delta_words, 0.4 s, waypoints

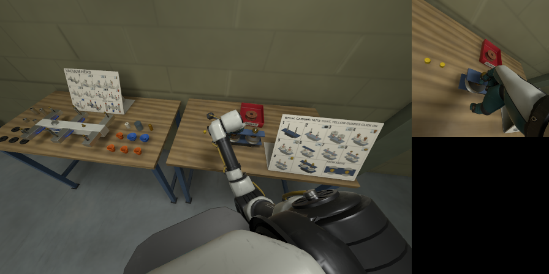R 134 568 494, 1 100 0, 44 -1 90, 37, tips 15 9 124, 16 78 126, 6 43 74, -10 40 66, -21 39 60. Base. Head -22 50. Camera 692, 0 77 64, 100 0 0

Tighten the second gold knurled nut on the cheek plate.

R left 4 down 1 away 15 tipaway 0 open 9t500499500i501518499m500500500r500500500l500500500 B500500500
